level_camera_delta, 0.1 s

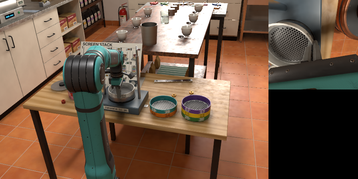R -129 777 1309, 0 100 0, -15 0 -99, 2. Base. Camera 876, -3 49 87, 100 6 0

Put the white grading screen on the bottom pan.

R500500500500500500524 B500500500
